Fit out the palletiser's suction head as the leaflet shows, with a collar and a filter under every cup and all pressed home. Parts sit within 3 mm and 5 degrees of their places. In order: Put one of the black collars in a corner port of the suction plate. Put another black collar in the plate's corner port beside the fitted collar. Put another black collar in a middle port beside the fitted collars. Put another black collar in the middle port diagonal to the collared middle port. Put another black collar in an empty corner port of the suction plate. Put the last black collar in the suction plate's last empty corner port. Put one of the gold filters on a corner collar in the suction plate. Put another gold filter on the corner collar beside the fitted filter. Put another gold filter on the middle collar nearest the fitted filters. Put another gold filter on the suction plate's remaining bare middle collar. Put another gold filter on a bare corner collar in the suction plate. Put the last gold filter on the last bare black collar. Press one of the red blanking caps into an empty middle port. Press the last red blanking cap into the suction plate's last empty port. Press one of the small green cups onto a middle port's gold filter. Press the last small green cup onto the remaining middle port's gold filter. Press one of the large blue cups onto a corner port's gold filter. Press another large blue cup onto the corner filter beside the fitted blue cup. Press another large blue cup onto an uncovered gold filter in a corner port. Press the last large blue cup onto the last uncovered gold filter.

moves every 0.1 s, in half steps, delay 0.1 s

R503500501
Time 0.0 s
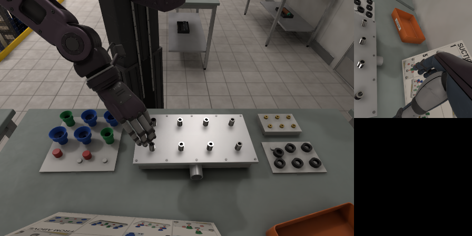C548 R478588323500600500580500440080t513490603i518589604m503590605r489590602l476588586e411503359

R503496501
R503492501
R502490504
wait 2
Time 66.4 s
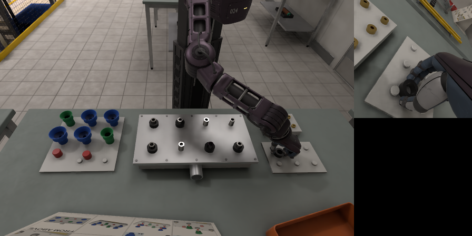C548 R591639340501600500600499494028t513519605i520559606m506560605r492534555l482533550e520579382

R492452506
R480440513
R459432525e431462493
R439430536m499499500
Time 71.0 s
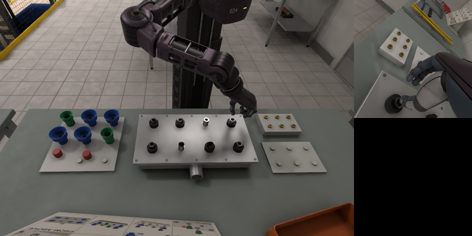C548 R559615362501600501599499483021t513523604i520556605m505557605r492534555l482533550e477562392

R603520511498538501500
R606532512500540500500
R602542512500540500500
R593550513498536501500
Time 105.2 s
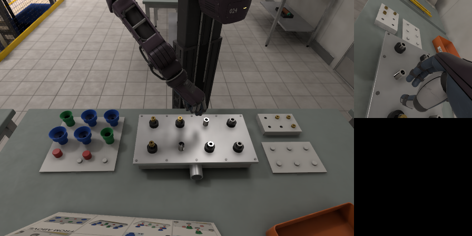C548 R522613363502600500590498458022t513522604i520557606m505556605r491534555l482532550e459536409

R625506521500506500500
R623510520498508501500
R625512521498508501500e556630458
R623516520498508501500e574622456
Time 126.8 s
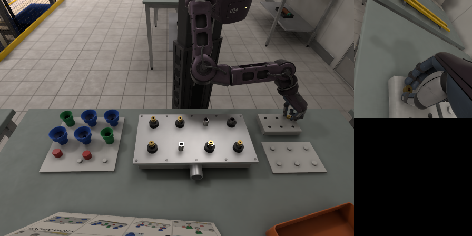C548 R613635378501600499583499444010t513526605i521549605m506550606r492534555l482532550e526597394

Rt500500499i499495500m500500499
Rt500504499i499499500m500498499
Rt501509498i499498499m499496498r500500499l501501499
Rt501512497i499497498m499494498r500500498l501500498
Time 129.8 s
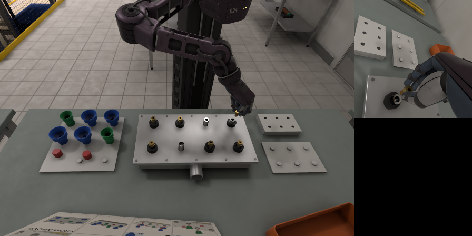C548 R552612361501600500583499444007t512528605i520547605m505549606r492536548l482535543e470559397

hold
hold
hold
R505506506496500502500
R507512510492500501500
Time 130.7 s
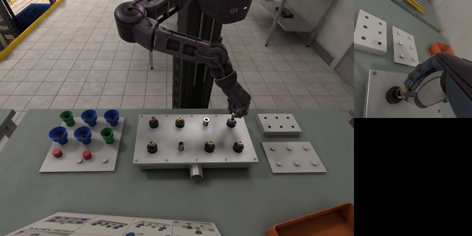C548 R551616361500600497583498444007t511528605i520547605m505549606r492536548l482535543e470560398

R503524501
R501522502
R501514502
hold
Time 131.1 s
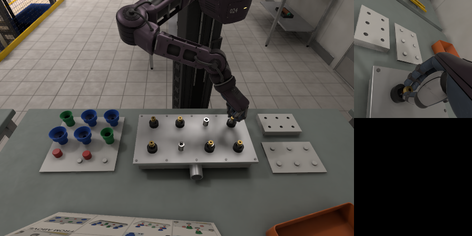C548 R551620361500600497583498444007t511528605i520547605m505549606r492536548l482535543e470562398

hold
R501498502t501505499i500498500m500497499
R501496502t501500500i500501500m500499500
Rt500498500i500502500m500502500
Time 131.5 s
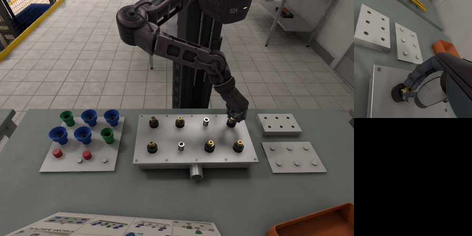C548 R551620362500600497583498444009t511527605i520548606m505550606r492536548l482535543e470562398

Rt500496500i500504500m500504500
Rt500494500i500507500m500507500r500500501l500500501
Rt501496500m500505500r500499504l500499503
Rt501499500r500499503
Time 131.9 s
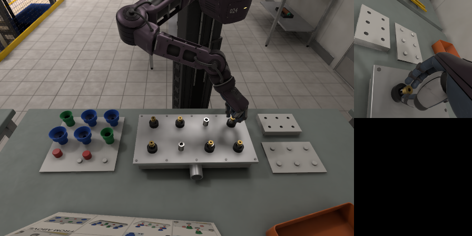C548 R551620362500600497583498444020t511522605i520554605m505556606r492535549l482534544e470562398

Rm500500499r500497503l500499504
Rr500498503l500499503
R503496501l501499503
R503482501502500499500
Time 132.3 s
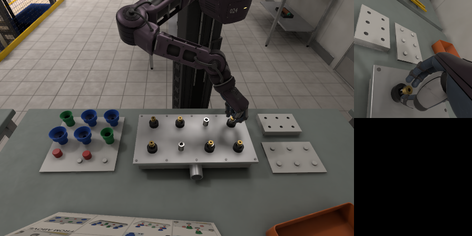C548 R551620361500600497583498444020t512523605i520555605m505556605r492533553l482533548e470562398

R503466501504500498500r500500501
R500458500504500500500r500500501l500500501
R501462502504500500500
R503476501r500501501
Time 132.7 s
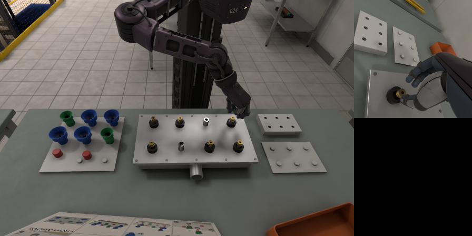C548 R551613361500600499583499444020t512523605i520555605m505556605r492533554l482533550e470559397

hold
hold
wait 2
R501498502
B498494494
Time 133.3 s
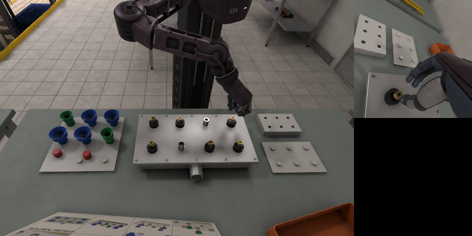C548 R551612361501600500583499444020t512523605i520555605m505556605r492534555l482533550e470559397

B496484484
B492473472
B489463462
B486455454
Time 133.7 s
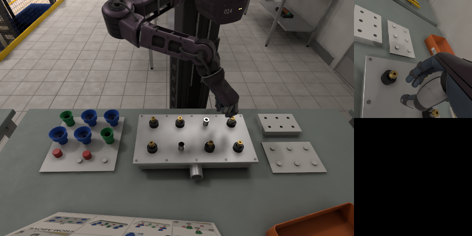C548 R532612359500600500579500438020t512523605i520555605m505556605r492534555l482533550e453558401

B485451449
B484448446
B483447444
B484450447
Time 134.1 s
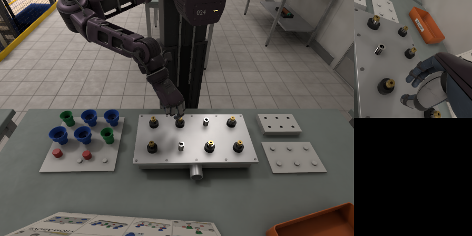C548 R489612358500600500568500427020t512523605i520555605m505556605r492534555l482533550e418558412

B486455453
B489461460
B491470469
B494481480
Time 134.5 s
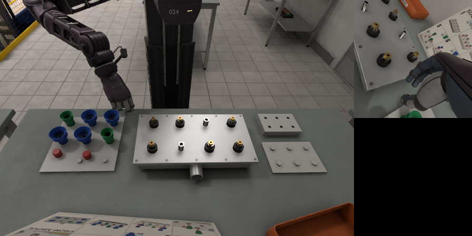C548 R457612362501600500559499419020t512523605i520555605m505556605r492534555l482533550e393559424

B498492492
hold
hold
hold
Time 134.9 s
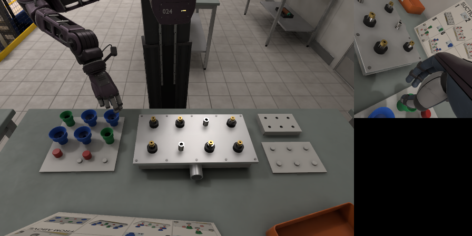C548 R454611363500600500558499418020t512523605i520555605m505556605r492534555l482533550e390559426

hold
hold
hold
hold
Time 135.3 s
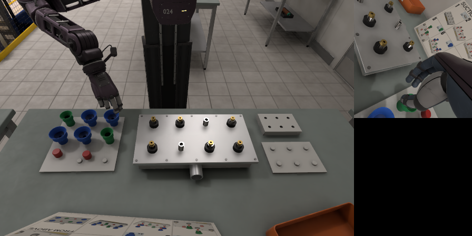C548 R453612363501600500557499418020t512523605i520555605m505556605r492534555l482533550e390558426

R492496486500494500500t501495500i500506500m500505500
R478494470500490500500t501493500i500508500m500508500
R459496448500482500500
R449504435500476500500i500503500m500503500
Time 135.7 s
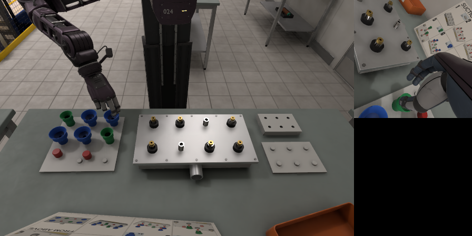C548 R449611358500600500563500422033t513517605i520562605m505562605r492534555l482533550e391558425

R442514423500472500500
R438526420501470502500
R440540424499472503500
R445552430498474501500
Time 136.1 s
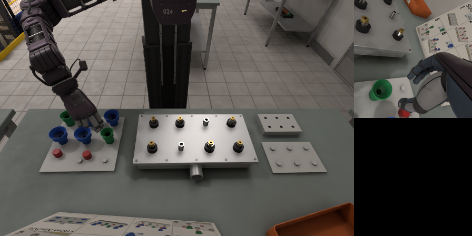C548 R437616343501600501576500435034t513516605i520563605m505563605r492534555l482533550e396564418

R455564443498478501500
R469572459499484503500
R484564479499490503500
R494548492
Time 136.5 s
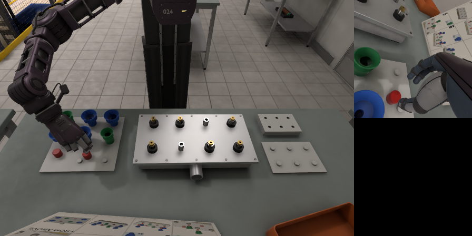C548 R431628334501600501583500444034t513516605i520563605m505563605r492534555l482533550e405572409

R498526501
hold
hold
R501500502
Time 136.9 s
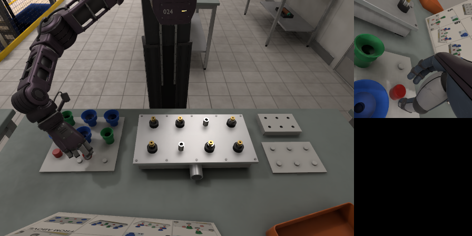C548 R430632334500600500583500445034t513516605i520563605m505563605r492534555l482533550e406574409

hold
hold
R502512505
R504524509
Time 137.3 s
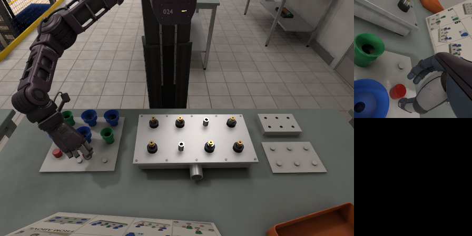C548 R430633334500600500583500445034t513516605i520563605m505563605r492534555l482533550e406574409

R504534509
R505532506
R503520503
R503508501
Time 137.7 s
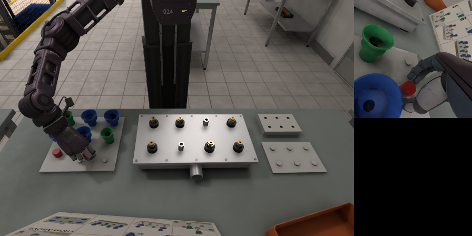C548 R431639335500600500583500445034t513516605i520563605m505563605r492534555l482533550e408577409

hold
Rt500507500i500495500m500495500
hold
Rt500506500i500494500m500495500
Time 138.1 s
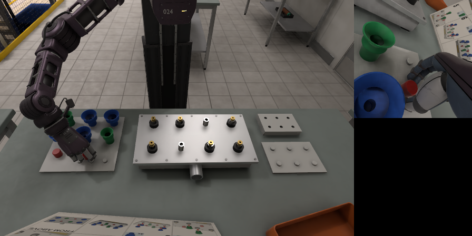C548 R431639335500600500583500445026t513520605i520559605m505559605r492534555l482533550e408577409

Rt500504500i500494500m500495500
Rm500495500
Rt500505498i500498499m500499499
Rt501510497i499496499m500498499r499501498l500500498
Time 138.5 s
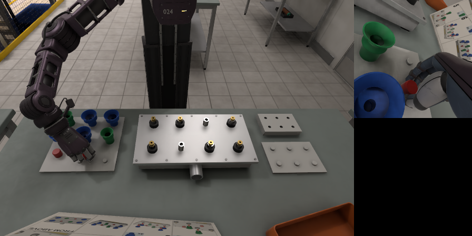C548 R431639335500600500583500445019t513523605i520555606m505555605r492534555l482533550e408577409

Rt501513496i499495498m500497498r500500497l501500498
Ri499494498m500495498
Rt501511497i499492498m500494498r500500498l501500498
Rt501509498i499493499m500496499r500500498
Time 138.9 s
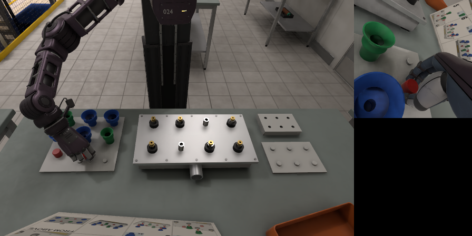C548 R431639335500600500583500445017t513525604i520556605m505555604r492534552l483533548e408577409

Rt501507499i499494499m500497500r500500498l500500498
Rt501508498r500500498l500500498
Ri499495498r500500498
R502490504t501508498r500500498l500501498
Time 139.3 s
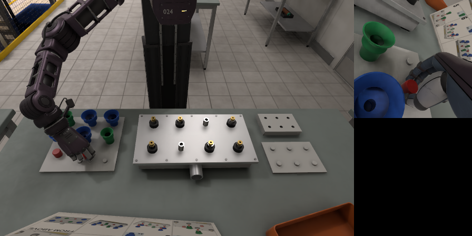C548 R431639335500600500583500445018t513525604i520556605m505555605r492534550l482533545e408577409

R502478504
R503468501
R504462500r499501499l500501499
R518454505
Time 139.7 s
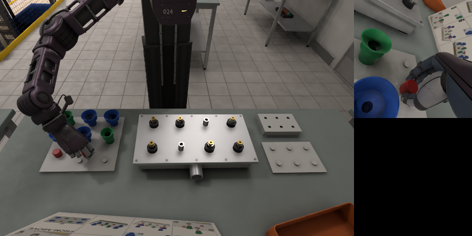C548 R431634335500600500583500445018t513525604i520556605m505555605r492534548l482534544e406575410

R538442512
R564438520e478470510
R588442524t502509497m500496498r500501499l500501499
R604450528t502511497i499494499
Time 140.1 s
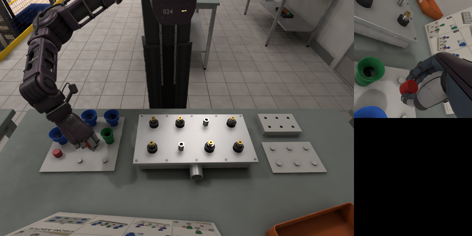C548 R441623338500600500583500445017t513525604i520556605m505555605r491535547l482535543e402570411

R612460531t502512497i499493499m500495498
R614466530i499493498r500501500
R615472532t501511497i499492498
R617476531
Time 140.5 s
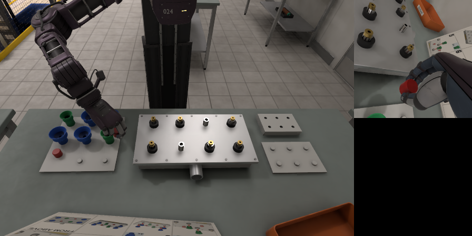C548 R463616343500600500583500445017t513525604i520556605m505554605r492536547l482535542e405570409

R618480533
R617482531
R618486533e550514460
R618490533
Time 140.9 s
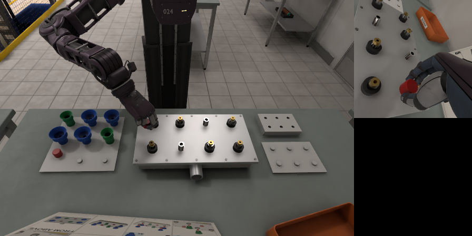C548 R485613349500600500583500445017t513525604i520556605m505554605r492536547l482535542e413573402

R619494532
R619498532t500509497i500494498m500497499
R618502533t500507498i500495498m500498499
R615506532
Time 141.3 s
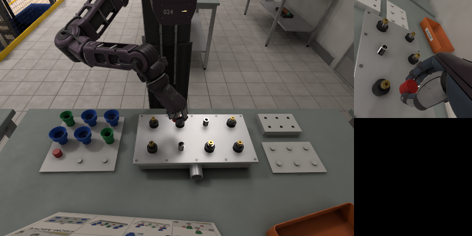C548 R508613355500600501583500445017t513525604i520555605m505555605r492536547l482535542e427577394

R612512531t501508498
R595514528i499495499
R573514520
R543508514
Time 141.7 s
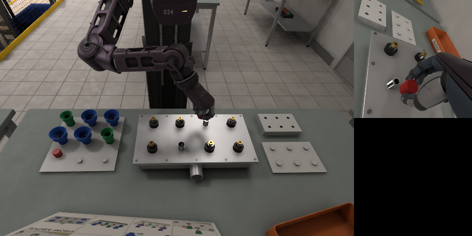C548 R526615360500600501583500445018t513525604i520556605m505555604r492536547l482535542e443582391

R518504507
hold
hold
hold
